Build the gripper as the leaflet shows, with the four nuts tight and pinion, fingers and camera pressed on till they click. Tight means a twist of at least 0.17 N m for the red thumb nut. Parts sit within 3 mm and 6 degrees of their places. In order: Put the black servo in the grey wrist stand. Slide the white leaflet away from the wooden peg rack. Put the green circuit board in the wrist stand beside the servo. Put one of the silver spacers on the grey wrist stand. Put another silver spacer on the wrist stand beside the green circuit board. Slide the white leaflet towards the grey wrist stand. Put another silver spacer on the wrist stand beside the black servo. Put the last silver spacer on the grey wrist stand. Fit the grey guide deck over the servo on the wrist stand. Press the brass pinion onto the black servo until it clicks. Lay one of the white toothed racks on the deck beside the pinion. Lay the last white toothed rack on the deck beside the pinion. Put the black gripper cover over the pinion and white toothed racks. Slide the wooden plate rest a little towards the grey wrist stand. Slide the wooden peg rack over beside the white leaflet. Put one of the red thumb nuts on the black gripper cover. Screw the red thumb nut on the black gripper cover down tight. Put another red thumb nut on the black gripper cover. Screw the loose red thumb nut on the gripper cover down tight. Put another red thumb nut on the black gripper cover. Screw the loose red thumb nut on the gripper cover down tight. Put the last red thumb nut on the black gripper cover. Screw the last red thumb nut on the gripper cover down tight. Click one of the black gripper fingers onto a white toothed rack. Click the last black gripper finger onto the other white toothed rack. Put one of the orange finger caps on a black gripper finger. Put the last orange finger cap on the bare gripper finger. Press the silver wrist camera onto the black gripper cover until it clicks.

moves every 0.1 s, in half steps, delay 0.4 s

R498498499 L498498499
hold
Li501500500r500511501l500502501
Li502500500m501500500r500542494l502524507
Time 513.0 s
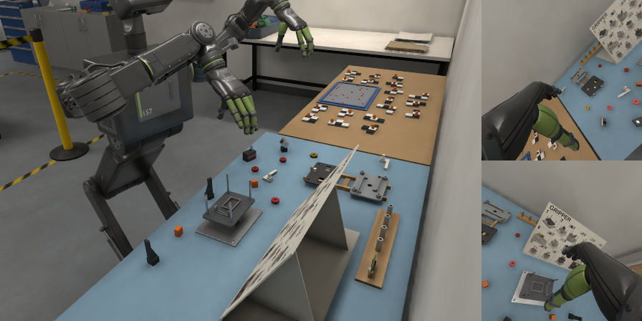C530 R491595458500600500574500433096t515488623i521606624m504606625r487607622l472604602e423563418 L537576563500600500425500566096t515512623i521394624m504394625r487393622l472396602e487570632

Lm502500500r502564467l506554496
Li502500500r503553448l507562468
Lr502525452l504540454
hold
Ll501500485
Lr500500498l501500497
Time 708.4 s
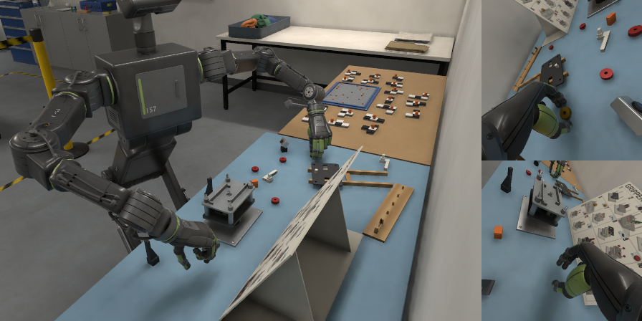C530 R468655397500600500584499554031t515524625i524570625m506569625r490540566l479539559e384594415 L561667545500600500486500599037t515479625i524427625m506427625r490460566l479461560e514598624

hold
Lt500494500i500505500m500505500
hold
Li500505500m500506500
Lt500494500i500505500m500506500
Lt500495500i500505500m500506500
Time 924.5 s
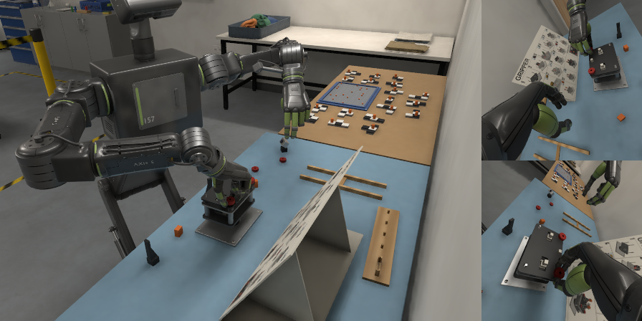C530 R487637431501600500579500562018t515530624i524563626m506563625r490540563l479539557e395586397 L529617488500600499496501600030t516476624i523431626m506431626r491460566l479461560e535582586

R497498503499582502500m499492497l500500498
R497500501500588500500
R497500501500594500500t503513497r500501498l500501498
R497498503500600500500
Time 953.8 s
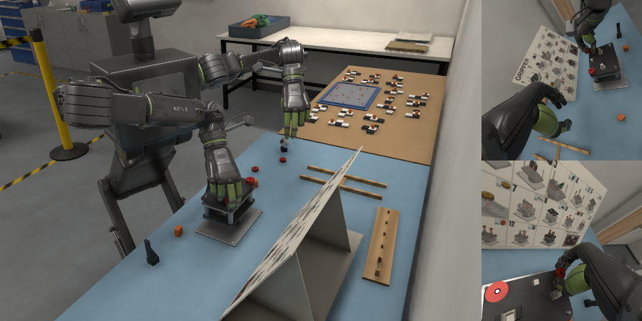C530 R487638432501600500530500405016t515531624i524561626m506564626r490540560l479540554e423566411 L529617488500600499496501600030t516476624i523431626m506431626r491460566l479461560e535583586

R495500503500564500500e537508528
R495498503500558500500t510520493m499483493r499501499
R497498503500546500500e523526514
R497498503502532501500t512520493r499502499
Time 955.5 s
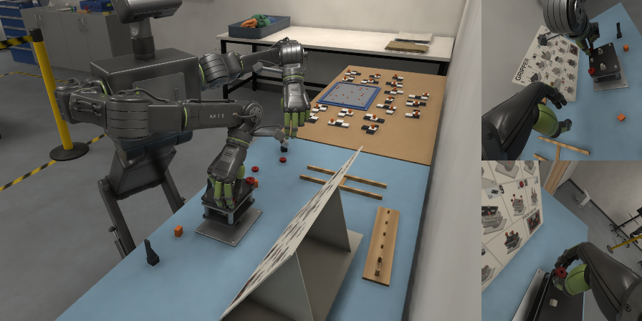C530 R488638433500600500448500415021t517530624i526564626m506569627r489543556l478542551e436575419 L529617488500600499496501600030t516476624i523431626m506431626r491460566l479461560e535583586

R498498499t499499500r500500504l501498503
R498496499500492500500i500498500m500499500r500500502l501499503e499488502
R495494496500476500500r500500502e491462501
R493492496498454499500e480452496
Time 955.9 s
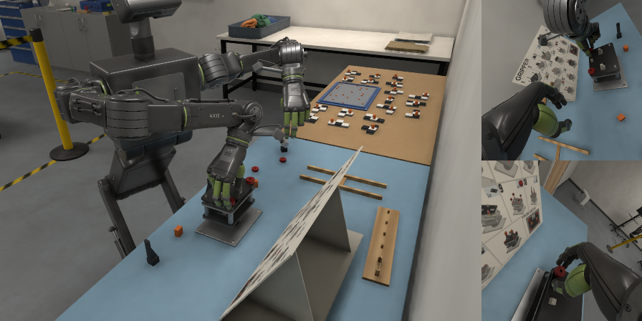C530 R487638433500600500448500415030t516525624i524571625m506570626r490540562l478540556e436575419 L529617488500600499496501600030t516476624i523431626m506431626r491460566l479461560e535583586

R494490498500434500500t500501500r500500501l500501501e469460486
R494494500500424500500e460476475
R496498501501420498500
R496502501501426498500
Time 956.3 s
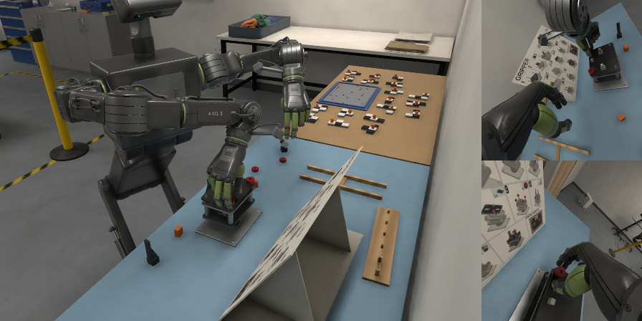C530 R487637432500600500459500409030t515524624i524569625m506569626r490541565l479539559e434568418 L529617488500600499496501600030t516476624i523431626m506431626r491460566l479461560e535583586

R496504501500440500500
R497504501500460500500t500504500i500496500m500495500
R498502499500482500500
Rt500504500i500496500m500494500
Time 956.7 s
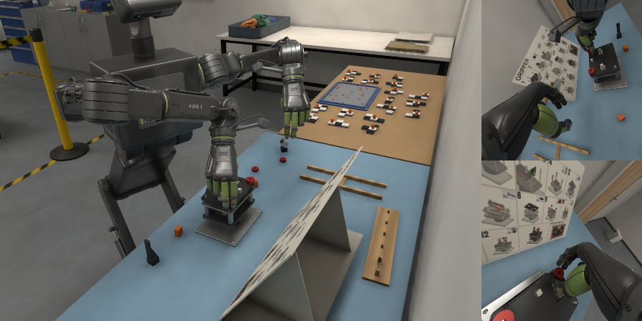C530 R487637432501600500516500401029t515525624i524569625m506569626r490540566l479539560e424565412 L529617488500600499496501600030t516476624i523431626m506431626r491460566l479461560e535583586

Rt500504500i500496500m500494500
Rt500504500i500496500m500499499
Rt500504500i500495500m500500499
Rt500504499i499498499m500496498
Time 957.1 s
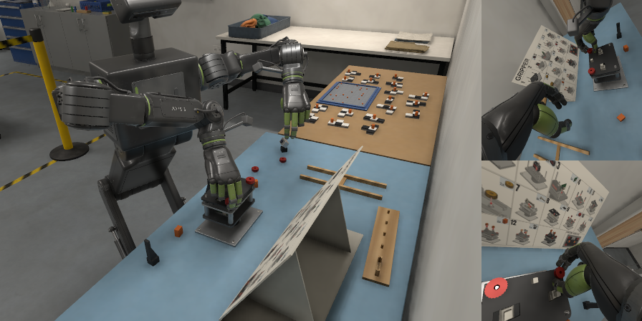C530 R487638432500600500540500408023t515527624i524566625m506565626r490540566l479539560e420565409 L529617488500600499496501600030t516476624i523431626m506431626r491460566l479461560e535583586

Rt501515496i499494498m500490497r500500498l500500498
Rt502524491i498489496m499485495r500500497
R497500501t502524491i498488496l501500497
Rt502526489i498487495m499485493r500500497
Rr500500497l501501498
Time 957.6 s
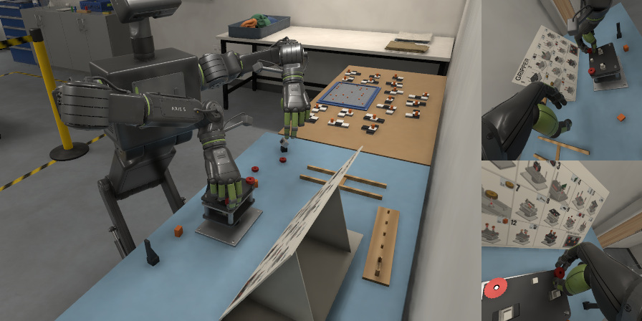C530 R487638432500600500539500408018t515530624i524563625m506563625r490540566l479539559e420565409 L529617488500600499496501600030t516476624i523431626m506431626r491460566l479461560e535583586

R497500501501506498500l501501498
R497500501501520498500m500486494r500500497l500500498
R497498503500536500500l500500498
R499498504500550500500
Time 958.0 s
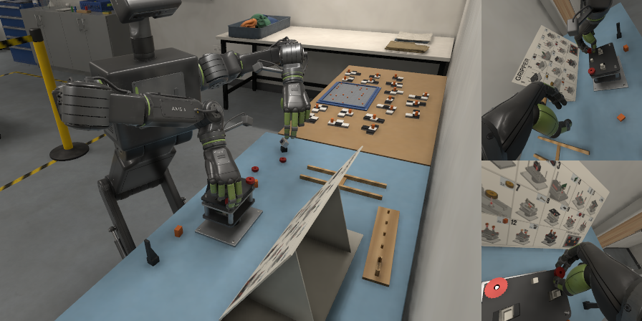C530 R487638432500600500539500408015t515532624i524562625m505562625r490540562l479540556e420565409 L529617488500600499496501600030t516476624i523431626m506431626r491460566l479461560e535583586

R499500504500558500500t505525490i497488496r500501497l500501498
R497498503500562500500
R497498503500562500500t510524491m499482492l500501498
R497498503500562500500e537508528
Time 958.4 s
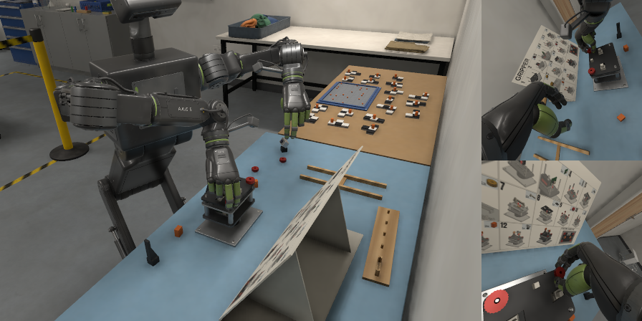C530 R487638432501600500515500401015t512532623i525561624m506563626r490540559l479540554e426567412 L529617488500600499496501600030t516476624i523431626m506431626r491460566l479461560e535583586

R497498503500558500500t514524491r500501499l500501499
R501498504500546500500e524522516
R501498503502530501500t516524491i497486495
R499498504503516499500e508516502
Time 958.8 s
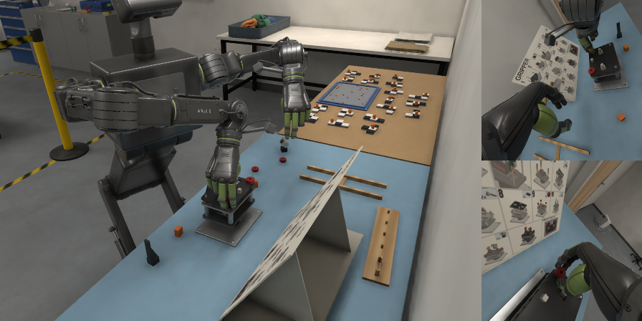C530 R487638432500600500469500405014t508533623i525562625m505563626r490541557l478541552e433570417 L529617488501600499496501600030t516476624i523431626m506431626r491460566l479461560e535583586

hold
hold
hold
Rt508514496i498493498m500489496
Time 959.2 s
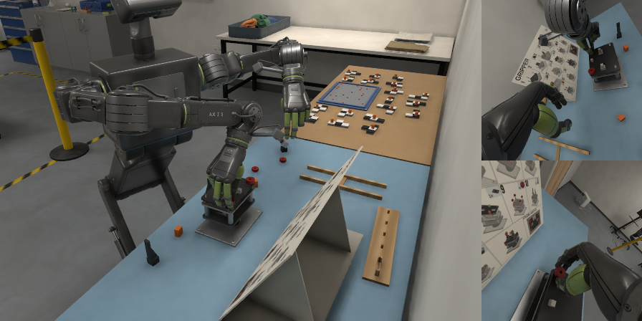C530 R487638432500600499448499415015t510533623i525562625m505565627r490542556l478542551e436573419 L529617488500600499496501600030t516476624i523431626m506431626r491460566l479461560e535583586

R499498504t501501500i500499500m500499500e501512498
Rt500498500i500502500m500502500e503516499
Rt500496500i500504500m500504500
Rt501493500i499505499m500505499r500499502l500499501
Rt502494501i499505500r500499504l500498503
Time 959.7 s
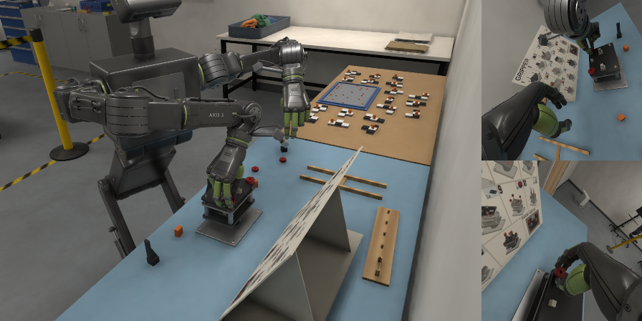C530 R487638432500600499448499415016t511533623i525562625m505565627r490542556l478542551e436574419 L529617488500600499496501600030t516476624i523431626m506431626r491460566l479461560e535583586

Rt503496501i498504500m501501499l501498506
Rt503498501m501499499r500499507l500499504
Rt503499500i499500500l500500502
R498498499t503499500i500499500l500500502
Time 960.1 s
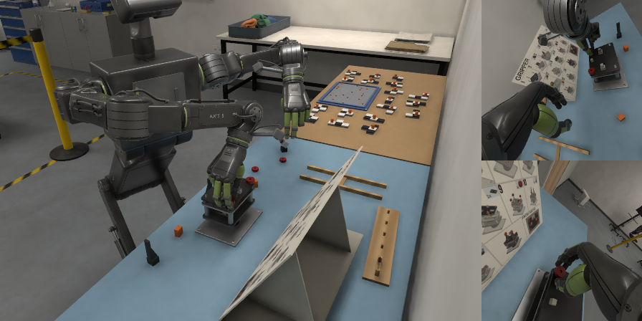C530 R488638433500600500447500415026t511528623i525567625m505570626r490541557l478541552e436575419 L529617488500600499496501600030t516476624i523431626m506431626r491460566l479461560e535583586

R498496499500492500500m500499500r500500502
R495492496500474500500i500499500e490466499
R493490496500454500500l500500501e480446496
R494492498500434500500t499500500l500500501e469456486
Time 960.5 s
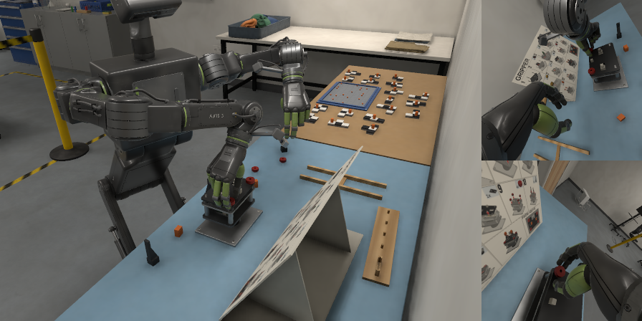C530 R487638433501600500447500415030t514525624i524570625m506570625r491540564l478540556e436575419 L529617488501600499496501600030t516476624i523431626m506431626r491460566l479461560e535583586

R496496501500422500500e461472477
R496498501500420500500l501499501
R496500501501426498500e452502466
R496504499501440498500
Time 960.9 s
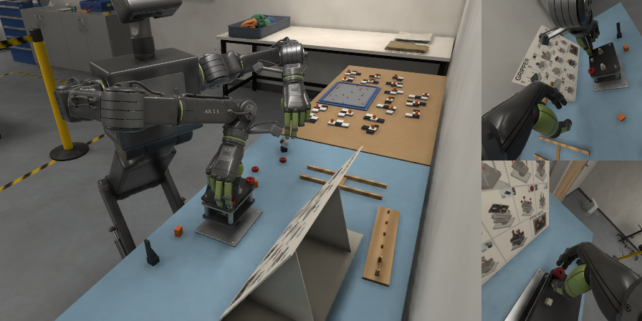C530 R487637432500600500471500404029t516524624i524569625m506569625r491540565l478540558e432567417 L529617488500600499496501600030t516476624i523431626m506431626r491460566l479461560e535583586

R498504499500460500500t500504500i500496500m500495500
R497502501500482500500
Ri500495500m500495500
R497500501t500503500i500495500m500495500
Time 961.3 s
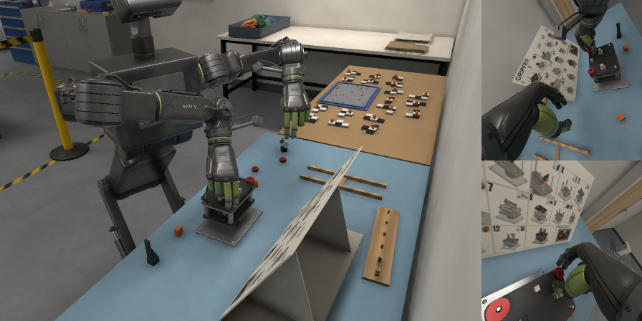C530 R487637432501600500528500404029t515525624i524569625m506569625r491540566l479539559e422566410 L529617488500600499496501600030t516476624i523431626m506431626r491460566l479461560e535583586

Rt500503500i500495500m500500499
Rt500503500i499500500m500500499
Rt500499500i500499499m500498499
Rt501508498i499494498m500493498l500500499
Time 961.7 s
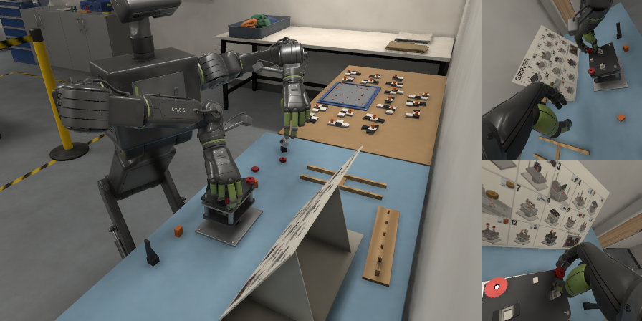C530 R487638432500600500540500408021t515529624i524564625m506565626r491540566l479539559e420566409 L529617488500600499496501600030t516476624i523431626m506431626r491460566l479461560e535583586

Rt502518494i499488496m500488496r500500497l500500498
Rt503527490i498484495m499485494l501500497
hold
Rr500500497l501501497
R497498501500506500500
R497498501500520500500r499500497l500500498
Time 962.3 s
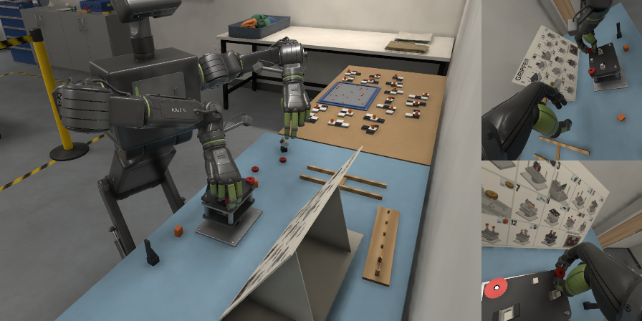C530 R487638432500600500539500408016t515531624i524562625m506563625r491540563l479539557e420566409 L529617488500600499496501600030t516476624i523431626m506431626r491460566l479461560e535583586

R497498501500536500500r499500497l500500498
R497498503500550500500
R497500503500558500500e543508528
R497500503500562500500t507524490m500485493r500501498l500501498
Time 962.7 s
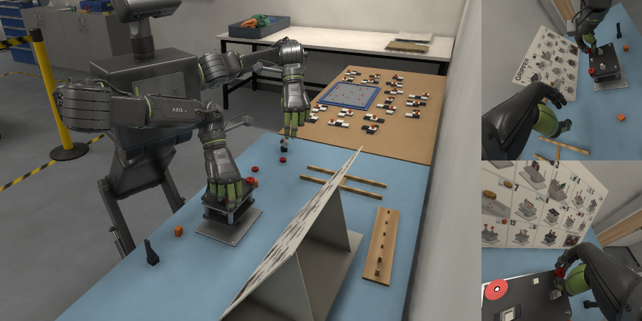C530 R487638432500600500533500406015t514532624i525561625m505563625r491540561l479540555e422567410 L529617488500600499496501600030t516476624i523431626m506431626r491460566l479461560e535583586

R497500503500562500500
R497500503500562500500t511524491e537506528
R497498503500558500500
R497498503502548501500t515523491i495488495r500502499l500501499e520528510
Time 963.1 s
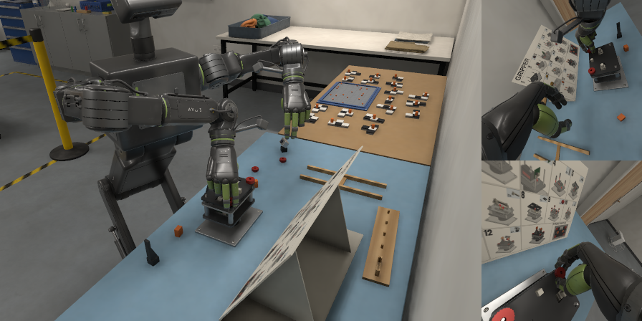C530 R487638432501600500492500400014t509533623i525560625m505564625r490540558l479540553e430569415 L529617488500600499496501600030t516476624i523431626m506431626r491460566l479461560e535583586

R495500503502532501500
R492500504t512523491m500480492e508520502
R491498508502504501500t505522491i497489496m500479491r500501499
Rt497516494m500478491
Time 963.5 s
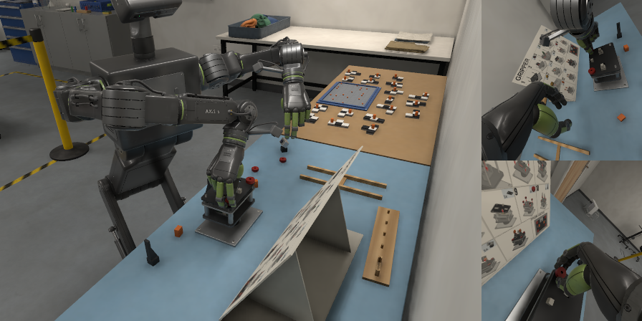C530 R488638432501600500453500412014t510533623i525559625m506566626r490541557l478541551e436572419 L529617488500600499496501600030t516476624i523431626m506431626r491460566l479461560e535583586

R492498512502500501500t493513495m499483494
Rt495508497i499493497m499487494r499500501l500500501
R495498515t493497501i500500499m499494497r499500503l500500503e504510501
Rt490483505i501509501m500503499r500498508l501498507e503516499
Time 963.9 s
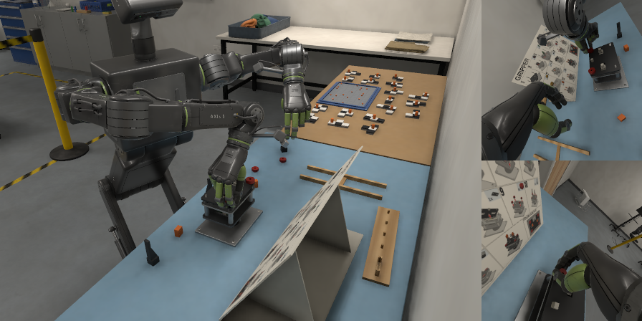C530 R488638431501600500447500415000t526546619i523556624m507562625r490543556l478542551e436574419 L529617487500600499496501600030t516476624i523431626m506431626r491460566l479461560e535583586

Rt489477506i501512502m499506500r500498506l501498505
Rt488473506i500512502m499506500l500499503
Rt486471505i500507501m500505500r500500502l500500502
Rt491486501r500500502
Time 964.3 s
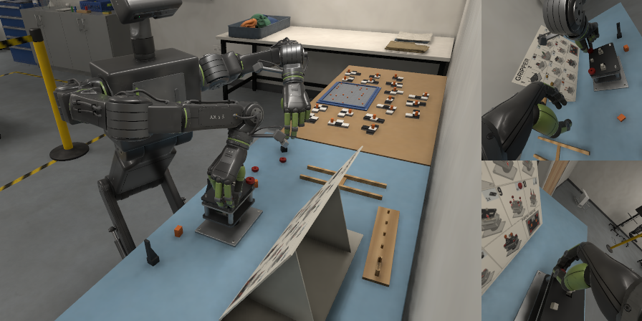C530 R488638431500600499447500415000t527548618i523558624m507564625r490542559l478541554e436576418 L529617488500600499496501600030t516476624i523431626m506431626r491460566l479461560e535583586

Rt498499500m501500500
Rt501505500i500498500m500499500r500500502l500500501
R497498497t502508500
R497496497500492500500t503507500e499486502
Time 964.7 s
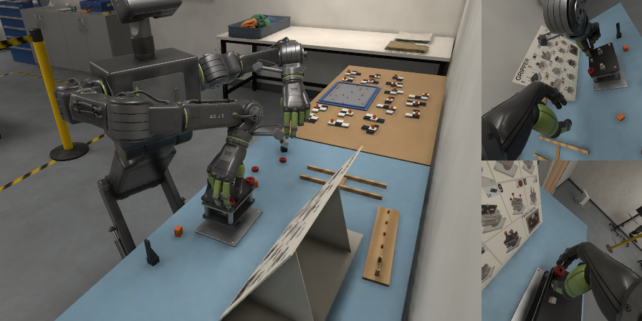C530 R487638433500600500447500415037t514519625i524571626m506570625r490541564l478540558e436576419 L529617489501600499496501600030t516476624i523431626m506431626r491460566l479461560e535583586

R495494496498474499500t503506500m500499500l501500501e491460501
R492492498498454499500t501503500e482452497
R492490500500436500500t500499500l501499501e467462483
R494492500500424500500e458474474
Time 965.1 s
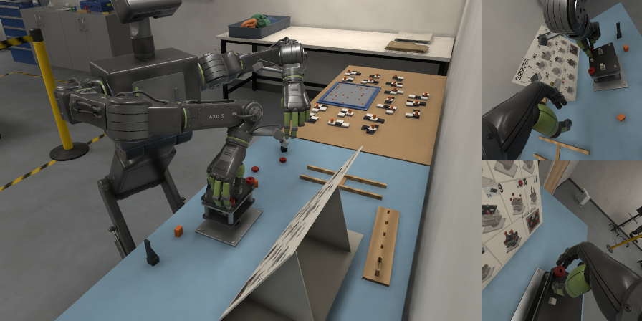C530 R487638433500600501449500414030t514524625i524569626m506570625r490541566l478540559e436575418 L529617488500600499496501600030t516476624i523431626m506431626r491460566l479461560e535583586

R496498499500418500500e450490465
R496502499500426500500
R496506501501442498500
R497504501501460498500t500506500i500494500m500495500
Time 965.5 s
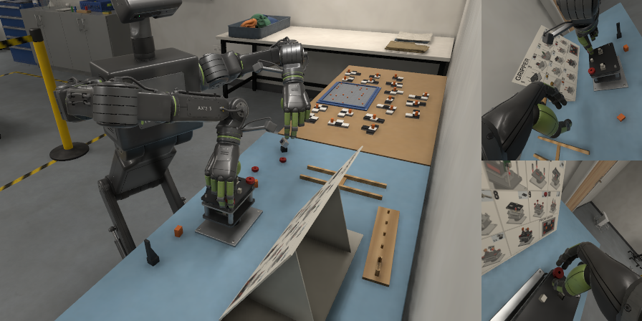C530 R487637432500600500493500400028t515525625i524569626m506569625r490541566l479539560e429566415 L529617488500600499496501600030t516476624i523431626m506431626r491460566l479461560e535583586

R497502501500482500500
R498500499500496500500i500493500m500495500
R498500499t500505500i500498500m500495500
Rt500503500m500499500
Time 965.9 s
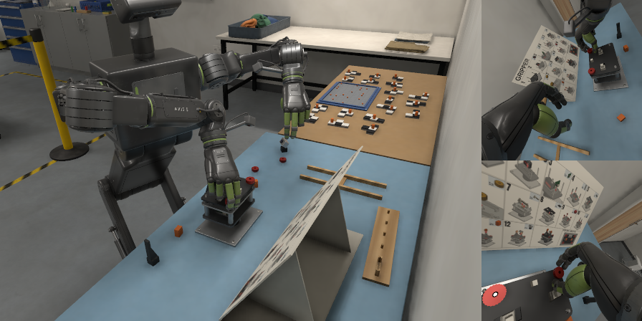C530 R486638432501600500538499407027t515525625i524568626m506568625r490541566l479539560e420566409 L529617488500600499496501600030t516476624i523431626m506431626r491460566l479461560e535583586

Rt501510497i499494498m500496498r500500499l500500499
Rt502519493i498488496m499492496r500500497l500500497
Rt502526490i497485495m499488495l501500497
Rr500500497
Ri497485495r500500497l501501497
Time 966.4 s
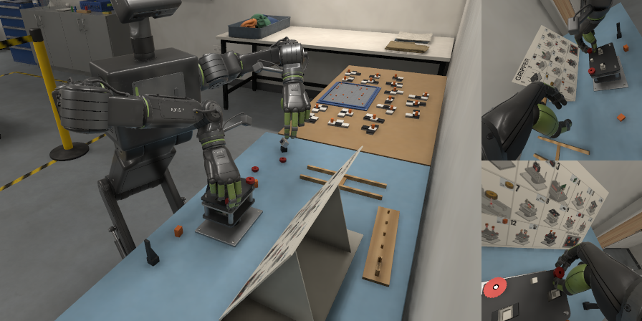C530 R487638432501600500540500408019t515530625i524564626m506564626r490541566l479539560e420566409 L529617488500600499496501600030t516476624i523431626m506431626r491460566l479461560e535583586

R496500501500506500500i498485495
R497500501500520500500r500500497
R497500501500536500500r500501497l500500498
R497500503500550500500
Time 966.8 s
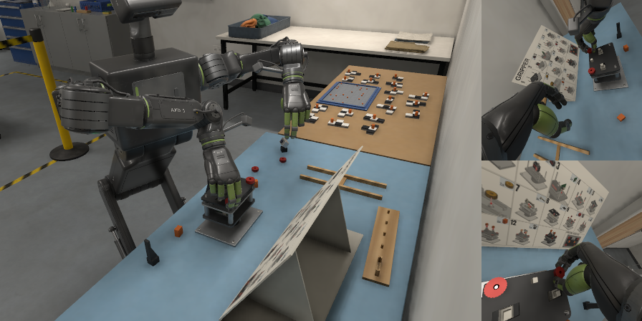C530 R487638432501600500539499408016t515531624i524563626m506562625r490541562l479539556e420567409 L529617488500600499496501600030t516476624i523431626m506431626r491460566l479461560e535583586

R497500503500560500500t505524491m500489495r500501497l500500498
R496500505500562500500e543510528
R496500505500562500500t510524491m500487494l500501499
R496498505502562501500m499486494r500501499l500501499e538496533
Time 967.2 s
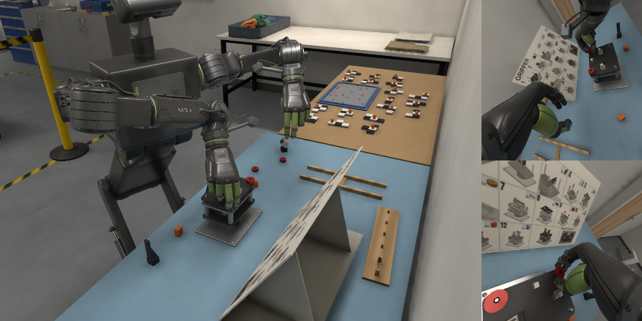C530 R487638432501600500515500401015t512532624i525562626m506563625r490541559l479540553e425568412 L529617488500600499496501600030t516476624i523431626m506431626r491460566l479461560e535583586

R497498503502558501500t514522492
R501498504500546500500e524520516
R501498503500530500500t515522492i496484494m500489495r499501499l500501499
R501498503501516498500e508518502
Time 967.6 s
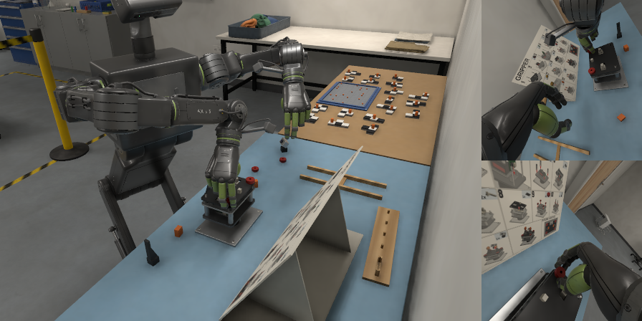C530 R487638432500600500469500405013t508534623i526562626m506563625r490542557l479540552e433569417 L529617488501600499496501600030t516476624i523431626m506431626r491460566l479461560e535583586

R501498503501506498500t517521492i495482493m500491496
hold
Rt518521492
Rt511512497i497490497m500495498
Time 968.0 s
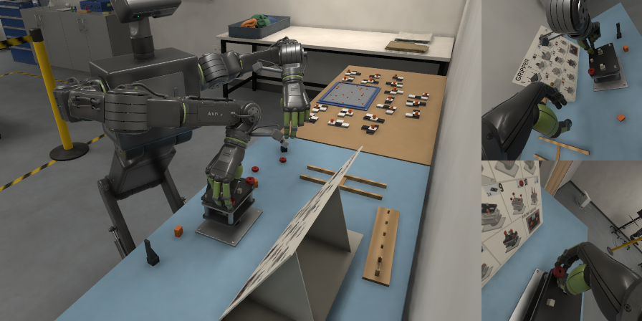C530 R486638433500600500448500415011t508535623i526563626m506561624r490543556l478542551e436573419 L529617488501600499496501600030t516476624i523431626m506431626r491460566l479461560e535583586

Rt501501500i500499500m500499500e504508501
R501496503t500498500i500502500m500502500
Rt500496500i500504500m500503500
Rt503492500i500507499m500506499r500499502l500499501
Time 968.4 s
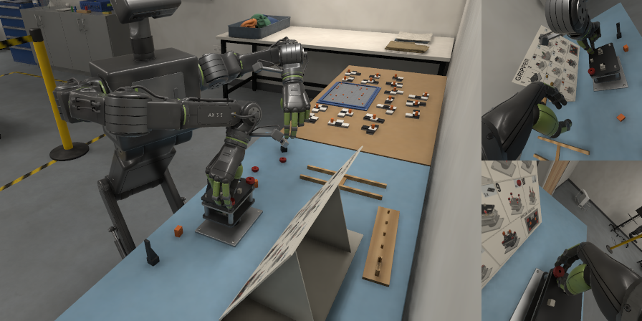C530 R486638433500600500447500415012t508535623i526563626m505561624r490543556l478542551e436573419 L529617488501600499496501600030t516476624i523431626m506431626r491460566l479461560e535583586

R500498500t505491501i499505499m501507500r500498504l500499504
Rt506494501i497503499m501507500r500499503l500499503
Ri497500500m501504501r500499506l501499505
Rt503499501i498498500m500499501
